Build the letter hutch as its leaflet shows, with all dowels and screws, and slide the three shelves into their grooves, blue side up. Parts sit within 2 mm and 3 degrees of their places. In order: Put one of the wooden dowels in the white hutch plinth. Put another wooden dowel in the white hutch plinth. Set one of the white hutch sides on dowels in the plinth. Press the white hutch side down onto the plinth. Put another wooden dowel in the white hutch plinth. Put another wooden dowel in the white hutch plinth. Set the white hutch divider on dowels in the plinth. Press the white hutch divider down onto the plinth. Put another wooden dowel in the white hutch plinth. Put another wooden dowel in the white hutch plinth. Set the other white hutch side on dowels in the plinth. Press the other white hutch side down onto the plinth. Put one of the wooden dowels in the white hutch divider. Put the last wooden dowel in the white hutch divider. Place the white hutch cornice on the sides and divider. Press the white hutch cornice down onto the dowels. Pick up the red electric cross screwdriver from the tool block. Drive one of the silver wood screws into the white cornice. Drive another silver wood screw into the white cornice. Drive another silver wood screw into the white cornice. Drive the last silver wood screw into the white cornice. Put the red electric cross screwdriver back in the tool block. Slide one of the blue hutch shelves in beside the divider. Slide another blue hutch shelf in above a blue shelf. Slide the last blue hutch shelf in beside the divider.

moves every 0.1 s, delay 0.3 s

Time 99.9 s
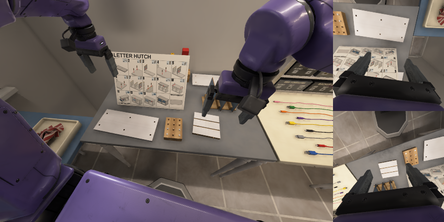C552 R539568298500600500403500525094e604522245 L434568354500600500403500525094e447504271 E514552

hold
R500499500
R500497500
R500494500e500494500 L500501500e501494501
R500491500e500490500 Le501490501
R500488500e501487500 Le501487502
R500486499e501486500 Le501486502
R500483500e500483500 Le501484503
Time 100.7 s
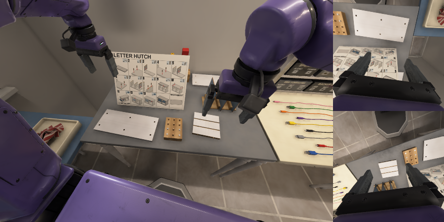C552 R539568298500600500403500525094e604521245 L434569354500600500403500525094e447503272 E514552

R500481500e500480500 Le502481504
R500479500e500478500 Le502479504
R500477500e500477500 Le502478505
R500476500e500476500 Le501478506
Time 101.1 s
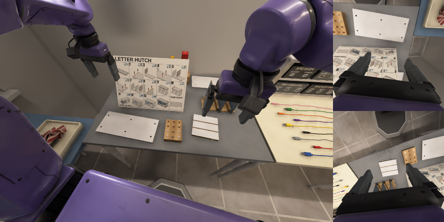C552 R539568298500600500403500525094e604521245 L434575354500600500403500525094e447503273 E514552

R500475500e500476500 Le501478506
R500475500e500476500 Le501478507
R500475500e500476500 Le501478507
R500475500e500475500 Le501479508
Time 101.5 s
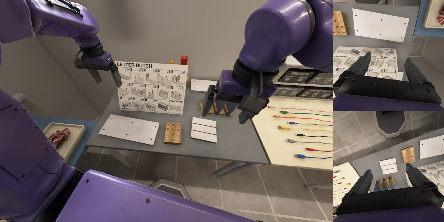C552 R539568298500600500403500525094e604521245 L434583354500600500403500525094e448504275 E514552

R500476499e500476500 Le501479508
R500477499e500476500 Le501479508
R500479500e501477500 Le500480509
R500480500e500479500 L500499500e500482508
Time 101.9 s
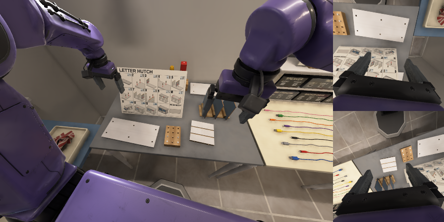C552 R539568298500600500403500525094e604522245 L434591354500600500403500525094e448506277 E514552

R500483500e500482500 Le500485507
R500485500e500486500 Le501488506
R500488500e500489500 Le500490504
R500491500e500492500 L500499500
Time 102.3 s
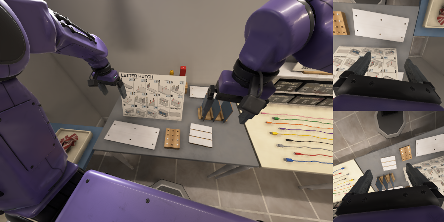C552 R539568298500600500403500525094e604522245 L434600354500600500403500525094e448507280 E514552

R500494500e500494500
hold
hold
hold
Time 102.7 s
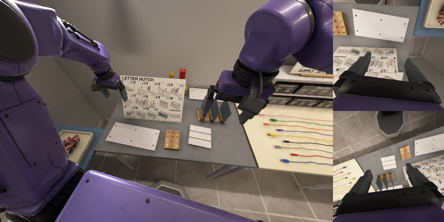C552 R539568298500600500403500525094e604522245 L434605354500600500403500525094e448508283 E514552

hold
L505502498500500500497
L510506495500499500490
L521513491500498500500
L530519489500498500491
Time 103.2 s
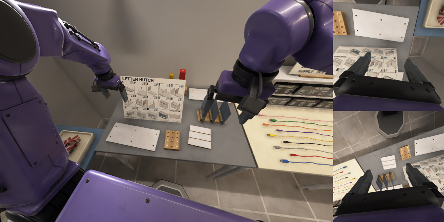C552 R539568298500600500403500525094e604522245 L434605354500600500403500525094e448508283 E514552

L537523486500498500500
L540525485500497500491
L541526484500497500500
L541526484500497500492
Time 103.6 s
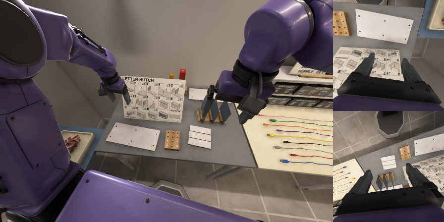C552 R539568298500600500403500525094e604522245 L443611351500600500403500523075e454509282 E514552

L540526484500497499500e515505501
L540526485500497499491e509505504
L540527485500497499500e505506507
L540527485500498500491e506507509
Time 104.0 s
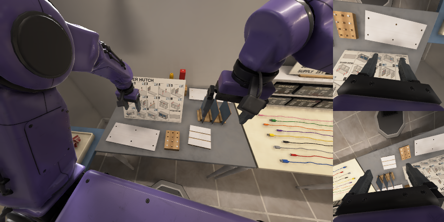C552 R539568298500600500403500525094e604522245 L456619345499600500402499520058e460510281 E514552

L541526485500498500500e505508511
L542525485500497499492e506509512
L542525485500497499500e508511513
L540527485500497499493e510513514
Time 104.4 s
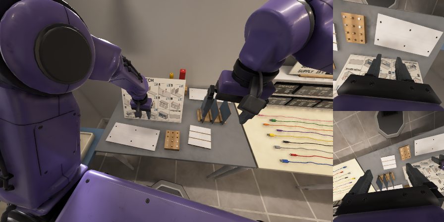C552 R539568298500600500403500525094e604522245 L472631339499600500401499516040e464513285 E514552

L538530485e512516516
L536533485500498500495e514519518
L532534486e514522519
L527534488e514523518
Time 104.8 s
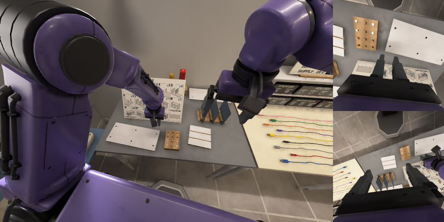C552 R539568298500600500403500525094e604522245 L488640333500600500401500512025e468518290 E514552

L519527491e510519514
L512518495
L505509497
L502503499500500499503
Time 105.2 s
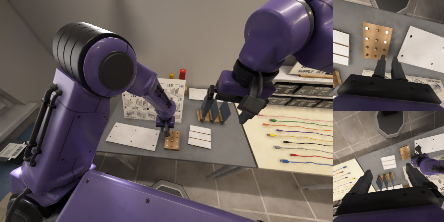C552 R539568298500600500403500525094e604522245 L499653328499600500401499511020e474527296 E514552

hold
L499500500500500499495
hold
hold
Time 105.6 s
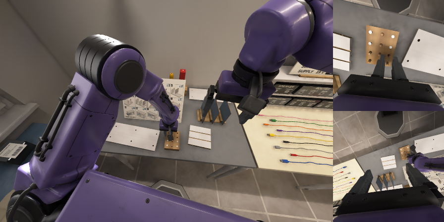C552 R539568298500600500403500525094e604522245 L501657327500600500401500511023e474528297 E514552

hold
hold
L500502500
L500506500e501504504
L500512500e501508507
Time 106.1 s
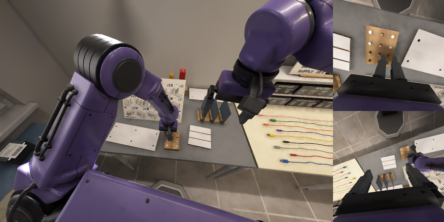C552 R539568298500600500403500525094e604522245 L501657327501600500401501511018e474528297 E514552

L499515500501500501500e503511508
L499515500e504511506
L500511500e504508504
Le502504502
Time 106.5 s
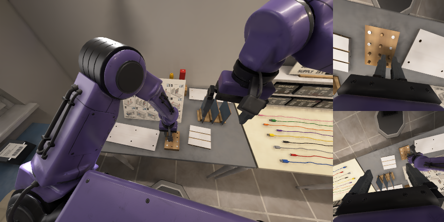C552 R539568298500600500403500525094e604522245 L501660327500600500401500511018e475531300 E514552

hold
hold
L499500500500501500482
hold
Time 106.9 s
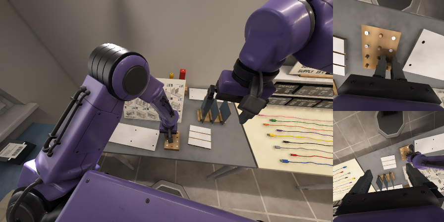C552 R539568298500600500403500525094e604522245 L501663327500600500401500511018e476533301 E514552

hold
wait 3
L500494500
L500487500
L499474500500499499500
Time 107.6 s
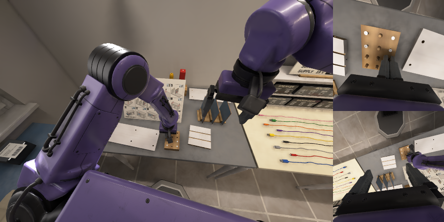C552 R539568298500600500403500525094e604522245 L501663327500600500401500512006e476533301 E514552

L496467499499499499500
L484471501
L469483505
L457493510
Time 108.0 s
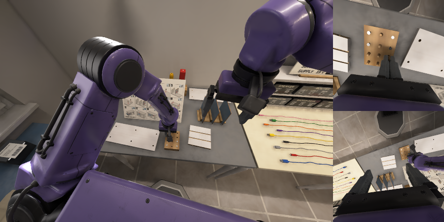C552 R539568298500600500403500525094e604522245 L500655327501600501401500511006e472527298 E514552

L452498513
L449500513
L449500512
L451500511
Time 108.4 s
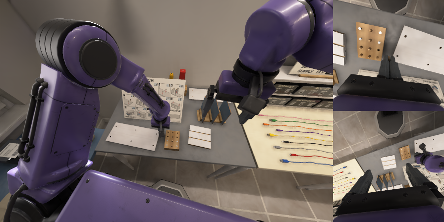C552 R539568298500600500403500525094e604522245 L487651330501600500401501511006e461522299 E514552

L452499511
L452500511
L452500511
L451501512
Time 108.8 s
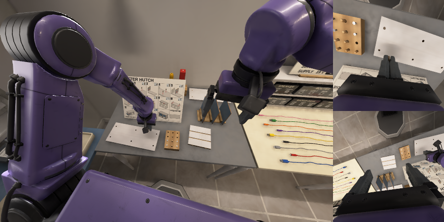C552 R539568298500600500403500525094e604522245 L471651334501600500401501511006e452521301 E514552

L451501513
L451501512
L451501511
L451500511
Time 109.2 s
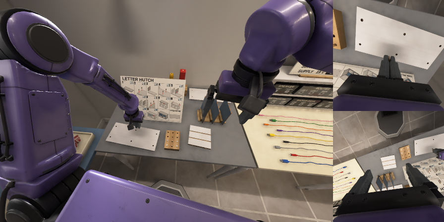C552 R539568298500600500403500525094e604522245 L450651340501600500401501511006e436522303 E514552

L451500511
L451501511
L452503511
L457511511
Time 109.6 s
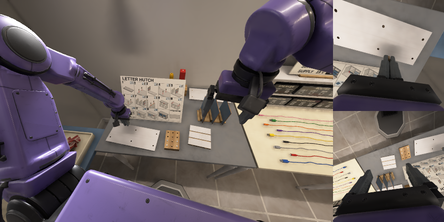C552 R539568298500600500403500525094e604522245 L432651344501600500401501511006e424524303 E514552

L463520510
L474522506
L483516503
L493508501
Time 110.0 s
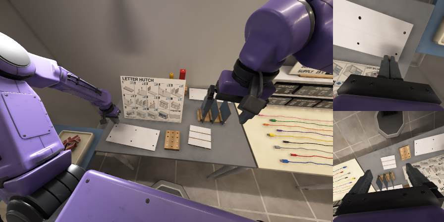C552 R539568298500600500403500525094e604522245 L416655348501600499401501511006e413529304 E514552

hold
L500500500
hold
hold
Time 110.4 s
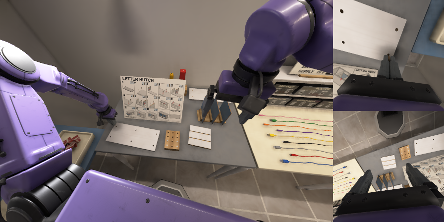C552 R539568298500600500403500525094e604522245 L412659349501600500401501511006e411532305 E514552

L501503501
L501506501
L501508500
L501508499
hold
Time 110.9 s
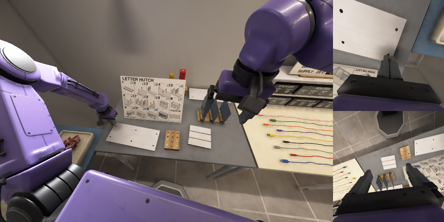C552 R539568298500600500403500525094e604522245 L412660349501600500401501511006e411533306 E514552

L500502500
hold
hold
hold
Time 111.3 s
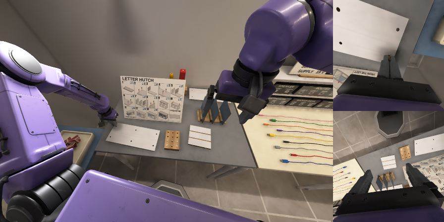C552 R539568298500600500403500525094e604522245 L412662349500600500401501511006e411535307 E514552

L500502500
L500503500
L500503500
L500503500
L500503500
L500503500
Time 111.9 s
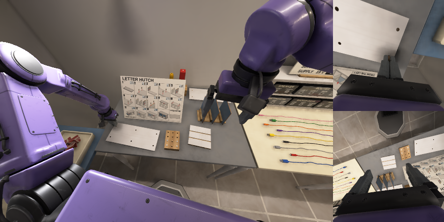C552 R539568298500600500403500525094e604522245 L412663349500600500401501511006e411535308 E514552

L500503500
hold
L501503500
hold
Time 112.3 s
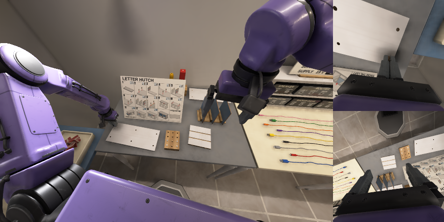C552 R539568298500600500403500525094e604522245 L412664349501600500401501511006e411536308 E514552

hold
L500502500
L501503501
L501503500
L501503499
hold
L501504499
L500503499
hold
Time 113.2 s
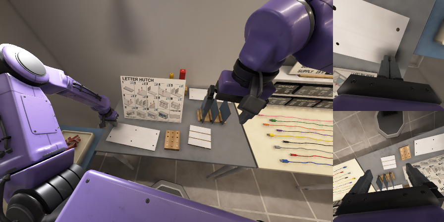C552 R539568298500600500403500525094e604522245 L412664349500600500401500511006e411536308 E514552

L500503499
L500504499
hold
L500505499500500500500
L500506499
L500507499
L499507499
L499507499
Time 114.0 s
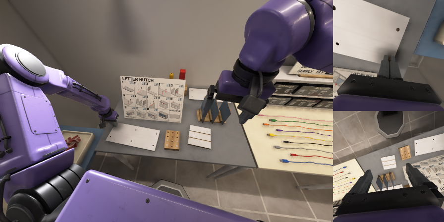C552 R539568298500600500403500525094e604522245 L411665349500600501401500511006e411537309 E514552

L499508499
L499509499
hold
L499509499
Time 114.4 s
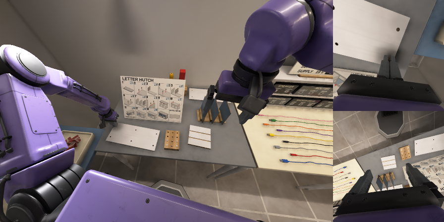C552 R539568298500600500403500525094e603522246 L411665350500600501401500511006e411537309 E514552

hold
L499510499
hold
L499510499
L499510499
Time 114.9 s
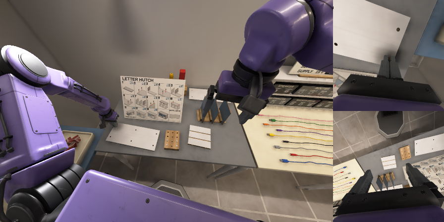C552 R539568298500600500403500525094e603522246 L411666350500600501401500511006e411537310 E514552

hold
L499510499
hold
L499509499
L499507499
L499506499
L499505499
L499504499
